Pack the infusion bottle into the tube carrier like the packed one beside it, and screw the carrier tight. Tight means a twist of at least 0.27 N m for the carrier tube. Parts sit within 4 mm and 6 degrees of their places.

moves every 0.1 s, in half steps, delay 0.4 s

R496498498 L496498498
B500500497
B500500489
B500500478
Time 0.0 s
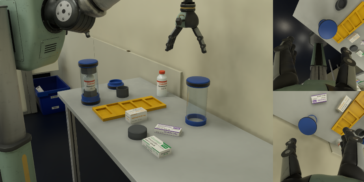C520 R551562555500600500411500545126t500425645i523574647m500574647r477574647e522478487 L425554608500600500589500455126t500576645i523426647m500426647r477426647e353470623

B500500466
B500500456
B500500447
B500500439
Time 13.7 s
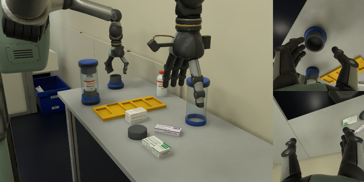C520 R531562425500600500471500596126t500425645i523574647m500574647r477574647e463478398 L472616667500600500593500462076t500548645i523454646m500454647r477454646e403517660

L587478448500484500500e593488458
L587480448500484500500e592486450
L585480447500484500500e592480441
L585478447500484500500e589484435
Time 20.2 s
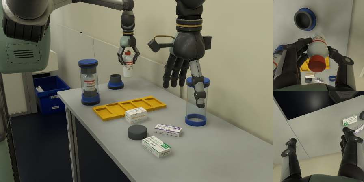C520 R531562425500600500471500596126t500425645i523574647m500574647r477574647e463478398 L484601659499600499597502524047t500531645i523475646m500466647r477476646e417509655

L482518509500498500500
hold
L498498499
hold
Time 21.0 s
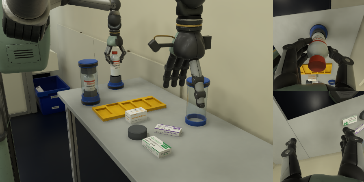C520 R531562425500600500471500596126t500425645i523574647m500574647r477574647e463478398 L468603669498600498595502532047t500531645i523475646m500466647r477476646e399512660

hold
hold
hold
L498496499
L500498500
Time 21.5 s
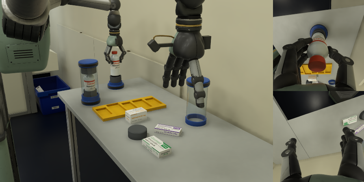C520 R531562425500600500471500596126t500425645i523574647m500574647r477574647e463478398 L467603669498600498595502532047t500531645i523475646m500466647r477476646e399512660

L502502501
L500504500
L498506499
L496506498
L496508498
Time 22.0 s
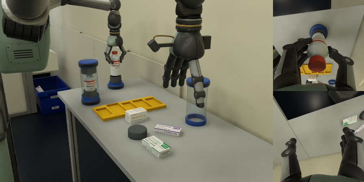C520 R531562425500600500471500596126t500425645i523574647m500574647r477574647e463478398 L468603669498600498595502532047t500531645i523475646m500466647r477476646e399512660

L498508499
L498508499
L499506497
L499506497
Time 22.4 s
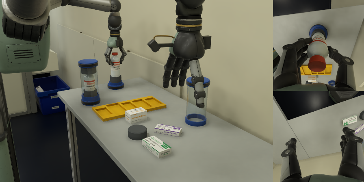C520 R531562425500600500471500596126t500425645i523574647m500574647r477574647e463478398 L468605669498600498595502532047t500531645i523475646m500466647r477476646e400513660

L499506497
L498508499
L498508499
L496506498
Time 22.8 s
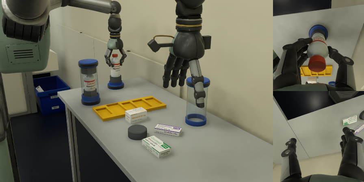C520 R531562425500600500471500596126t500425645i523574647m500574647r477574647e463478398 L468607669498600498595502532047t500531645i523475646m500466647r477476646e400514660

L496506498
L496506498m500520495r500512497
L498506499
L498506499
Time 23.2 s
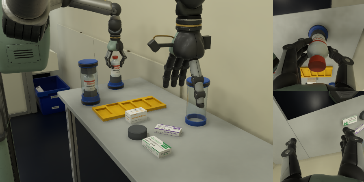C520 R531562425500600500471500596126t500425645i523574647m500574647r477574647e463478398 L468610669498600498595502532047t500531645i523475646m500466647r477476646e401515660

L499508497
L499508497
L498506499
L498496499
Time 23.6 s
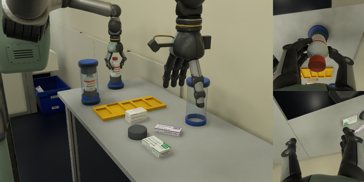C520 R531562425500600500471500596126t500425645i523574647m500574647r477574647e463478398 L468612669498600498595502532047t500531645i523475646m500466647r477476646e401515660

hold
hold
hold
hold
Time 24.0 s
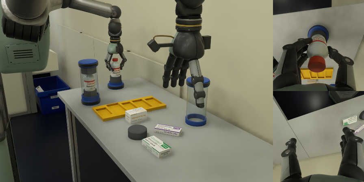C520 R531562425500600500471500596126t500425645i523574647m500574647r477574647e463478398 L468613669498600498595502532047t500530644i523475646m500466647r477476646e401516660

hold
L498498499t500480494i500510498m500515497r500509498
Lt500493498i500504499m500505499r500503499
Lt500501500i500499500m500499500r500499500
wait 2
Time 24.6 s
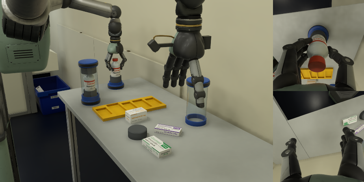C520 R531562425500600500471500596126t500425645i523574647m500574647r477574647e463478398 L468613669498600498595502532047t500530644i523475646m500466647r477476646e401516660

Lt500501500i500499500m500499500r500499500
Lt500503500i500497500m500497500r500497500
Lt500507500i500491500m500493500r500490500
Lt500509500i500486500m500492500r500484500
Lt500506500i500490500m500495500r500488500
Li500495500m500499500r500494500
Lm500502500r500499500
L496496498t500503500i500498500m500501500r500499500
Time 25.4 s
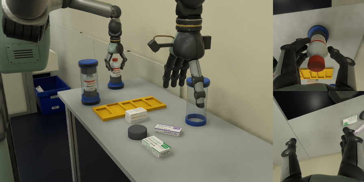C520 R531562425500600500471500596126t500425645i523574647m500574647r477574647e463478398 L468613669498600498595502532059t500536645i523468646m500460647r477469647e401516660

L496478498500498500500t500506500i500494500m500497500r500495500
L497458492500494500500t500509500i500491500m500492500r500492500
L503442468500490500500t500511500i500489500m500489500r500489500
L509440442502486501500t500512500i500489500m500489500r500489500e506474496
L516462416502486501500t500512500i500490500m500490500r500489500e519470494
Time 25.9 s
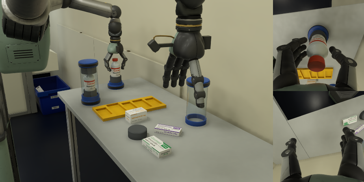C520 R531562425500600500471500596126t500425645i523574647m500574647r477574647e463478398 L468613669498600498595502532066t500541645i523460646m500458647r477460647e401516660

L518494397500486500500i500493500m500494500e530482493
L519514391500488500500m500498500
L522518390500488500500
L519520391498488499500
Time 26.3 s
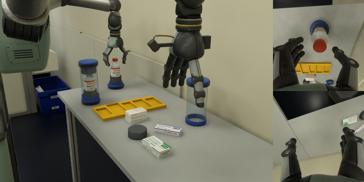C520 R531562425500600500471500596126t500425645i523574647m500574647r477574647e463478398 L469602662499600499592502539086t500551645i523449647m500447647r477449647e400512660

L518518393498488499500
L519518391498488499500e567496478
L520516394500488500500
L518516393500488500500
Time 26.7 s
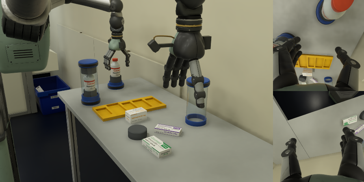C520 R531562425500600500471500596126t500425645i523574647m500574647r477574647e463478398 L474604640498600500588502548099t500559645i523443647m500442647r477442647e407510658

L518518393498488499500
L518518395498488499500
L518518395500488500500e582504449
L519516395501488498500
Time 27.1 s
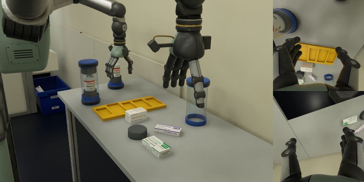C520 R531562425500600500471500596126t500425645i523574647m500574647r477574647e463478398 L478607619499600499584501555099t500559645i523442647m500442647r477442647e422510653

L519516395501488498500
L518516395498488499500
L518516395498490499500
L519516395498490499500
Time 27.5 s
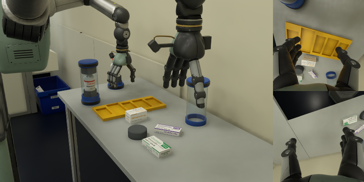C520 R531562425500600500471500596126t500425645i523574647m500574647r477574647e463478398 L483612593499600499578501563099t500559645i523442647m500442647r477442647e439512644

L520514394500488500500e564518409
L518514393501488498500e559512406
L517516392499488497500e551506400
L516516394498488499500e543500398
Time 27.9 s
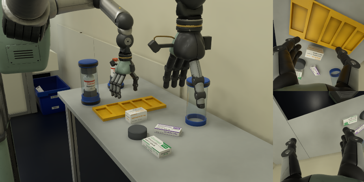C520 R531563424500600500471500596126t500425645i523574647m500574647r477574647e463478398 L487616570499600500572501570099t500559645i523442647m500442647r477442647e455515629

L517518396500488500500e537506396
L518516399501488498500
L515516409499490497500
L511512429498492499500
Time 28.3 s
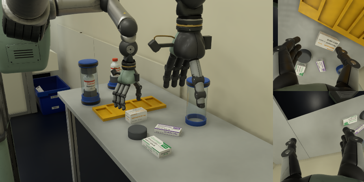C520 R531562424500600500471500596126t500425645i523574647m500574647r477574647e463478398 L492619546500600500565500576099t500559645i523442647m500442647r477442647e468518609

L508506453
L502502479
hold
L497498501
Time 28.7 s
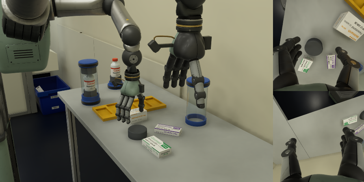C520 R531563424500600500471500596126t500425645i523574647m500574647r477574647e463477398 L496623524500600500558500581099t500559645i523442647m500442647r477442647e474521587

hold
L499500502
L507512504501498498500
L516526504t500496500i500502500r500501500
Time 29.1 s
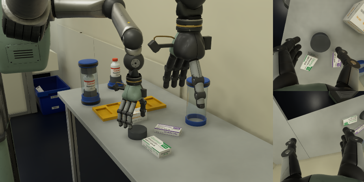C520 R531563424500600500471500596126t500425645i523574647m500574647r477574647e463477398 L497625517499600500557500582099t500559645i523442647m500442647r477442647e475523581

L513540505500500500500i500504500m500503499r500504500
L505548503t500495500i500506500m500505499r500506500
L501544503t500493500i500508500m500508500r500509500
L499534502t500490500i500509500m500509500r500510500
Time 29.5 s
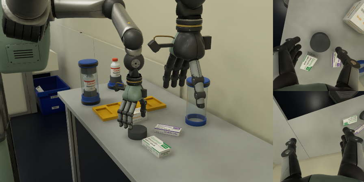C520 R531562424500600500471500596126t500425645i523574647m500574647r477574647e463477398 L498626517500600500556500583099t500559645i523442647m500442647r477442647e475523580

L496516503i500511500m500511500r500511500
L497504501t500493500i500511500m500511500r500511500
Lt500494500i500511500m500512500r500511500
Lt500506500i500505500m500499500r500505500
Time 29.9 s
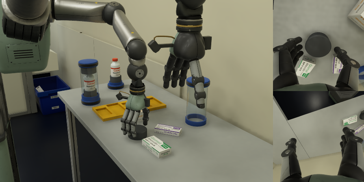C520 R531563424500600500471500596126t500425645i523574647m500574647r477574647e463477398 L500635518500600500556500583090t500554645i523448647m500447646r477448647e474530578

Lt500502500i500499500m500501500r500500499
Lt500493500i500502500m500504500r500502500
Lt500481499i500509499m500511499r500508499
L496496503t500476498i500512499m500514499r500511499
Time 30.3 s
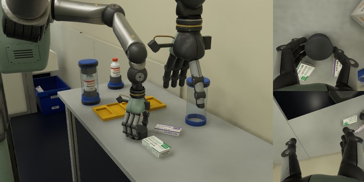C520 R531562424500600500471500596126t500425645i523574647m500574647r477574647e463477398 L500638518500600500556500583073t500548645i523461647m500457647r477461647e474531577

L497484501
L497468501t500478497i500513498m500516498r500511498
L497452501
L496444503i500512498e503460504
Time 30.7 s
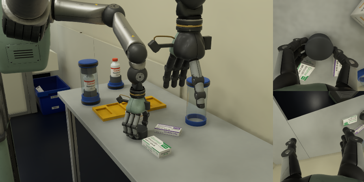C520 R531563424500600500471500596126t500425645i523574647m500574647r477574647e463477398 L500638518500600500556500583072t500547645i523463647m500457647r477464646e474531577

L497448501e501466503
L496462500e500478500
L497480501
hold
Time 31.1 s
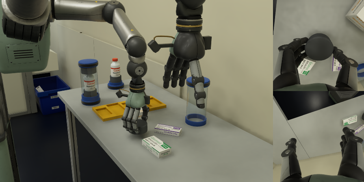C520 R531563424500600500471500596126t500425645i523574647m500574647r477574647e463477398 L500630518500600500556500583071t500547645i523464647m500458647r477465646e475528579

hold
L497498501
hold
hold
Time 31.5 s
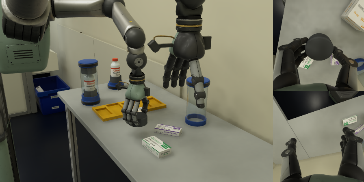C520 R531562424500600500471500596126t500425645i523574647m500574647r477574647e463478398 L500624518500600500556500583071t500547645i523464647m500458647r477465646e475522580

L496498503
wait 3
L492494521500496500500
L487488543499492497500
L483482570499486497500
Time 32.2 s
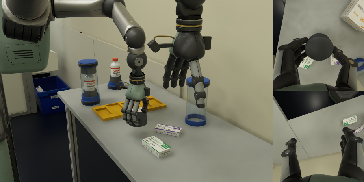C520 R531562424500600500471500596126t500425645i523574647m500574647r477574647e463478398 L500624518500600500556500583071t500547645i523464647m500458647r477465646e475522580

L477478589499482497500e483474579
L474476599499478497500e476456587
L473474603500478496500e468460589
L473474603500478496500
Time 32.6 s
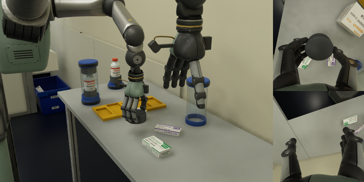C520 R531563424500600500471500596126t500425645i523574647m500574647r477574647e463478398 L499622524501600500553499585071t500547645i523464647m500458647r477465646e474521585

L473474603501478498500
L474472604501478498500
L473474603501478498500
L472476605499478497500e434478581
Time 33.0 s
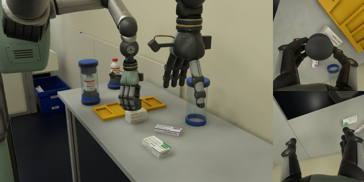C520 R531563425500600500471500596126t500425645i523574647m500574647r477574647e463477398 L494617545504600500539498592071t500547645i523464647m500458647r477465646e469514605

L474474601499478497500e430478577
L474474601502478496500
L474476604502478496500
L474474604499478497500
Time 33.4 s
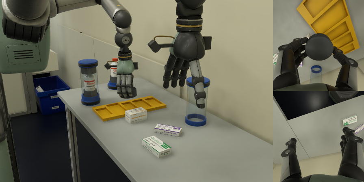C520 R531563425500600500471500596126t500425645i523574647m500574647r477574647e463478398 L489612568506600501522498597071t500547645i523464647m500458647r477465646e457510625

L474472604499478497500
L474474604502478496500e413494548
L473476603502478496500e411496542
L474474604502478496500e412502536
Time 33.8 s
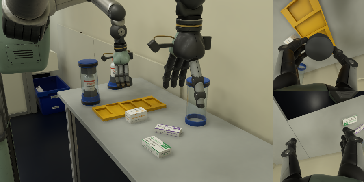C520 R531563424500600500471500596126t500425645i523574647m500574647r477574647e463478398 L484606590509600502506498600071t500547645i523464647m500458647r477465646e440507642

L474474604501478498500e415506531
L474476601499478497500e418510524
L474474604500478496500e421512518
L474474604502478496500
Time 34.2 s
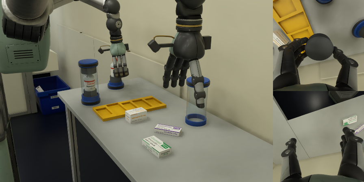C520 R531562425500600500471500596126t500425645i523574647m500574647r477574647e463478398 L479601612511599503489498599071t500547645i523464647m500458647r477465646e420506653

L472474605502478496500
L474476601502478496500
L475476602502478496500
L477478594501480498500
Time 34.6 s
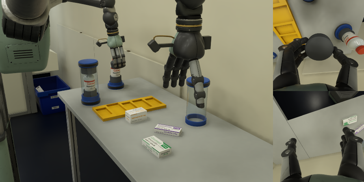C520 R531562425500600500471500596126t500425645i523574647m500574647r477574647e463478398 L474595635513599505473499596071t500547645i523464647m500458647r477465646e401509659

L481482582501482498500
L486498554501488498500
L490514529501492498500
L495514511
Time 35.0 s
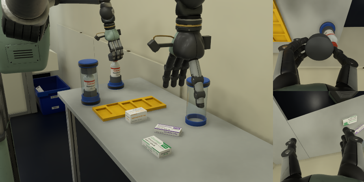C520 R531562425500600500471500596126t500425645i523574647m500574647r477574647e463478398 L469591657514599507458500591071t500547645i523464647m500458647r477465646e388513661

hold
L499498497502500501500
L499498497
hold
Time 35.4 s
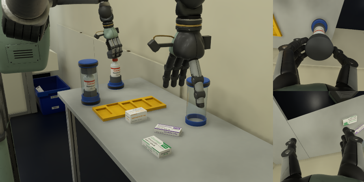C520 R531562425500600500471500596126t500425645i523574647m500574647r477574647e463478398 L466591668515599508450501587071t500547645i523464647m500458647r477465646e383515661

hold
hold
hold
L499498497
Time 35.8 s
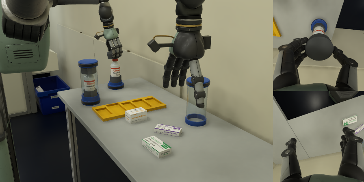C520 R531562425500600500471500596126t500425645i523574647m500574647r477574647e463478398 L466592668514599509450500587071t500547645i523464647m500458647r477465646e384515661

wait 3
L498502499
L496506498
L496508498
L496508498
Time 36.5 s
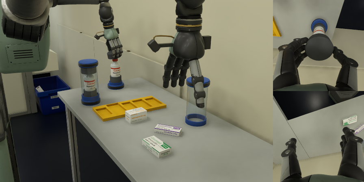C520 R531562425500600500471500596126t500425645i523574647m500574647r477574647e463478398 L467592668514599509450500587071t500547645i523464647m500458647r477465646e384515661

L500506500
L504502502
L505500503
L505502503
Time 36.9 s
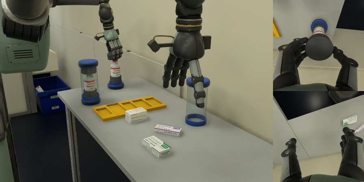C520 R531562425500600500471500596126t500425645i523574647m500574647r477574647e463478398 L466593667514599509450500587071t500547645i523464647m500458647r477465646e384515661

L504504502499500502500e516490499
L502504501497500505500e521486499
L502506501493500510500
L500508500490500515500
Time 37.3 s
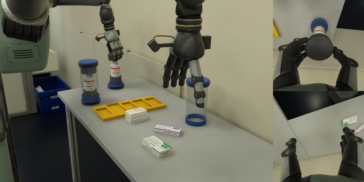C520 R531562425500600500471500596126t500425645i523574647m500574647r477574647e463478398 L467594668514599509450500587071t500547645i523464647m500458647r477465646e385515661

L500510500491500518500
L500510500493500514500
L498508499
L496504498499500502500
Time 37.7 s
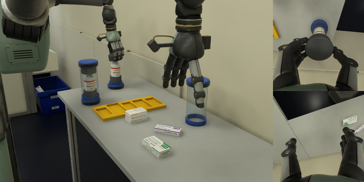C520 R531562425500600500471500596126t500425645i523574647m500574647r477574647e463478398 L468596668509600505450500587071t500547645i523464647m500458646r477465646e389513661

hold
hold
hold
L498500499
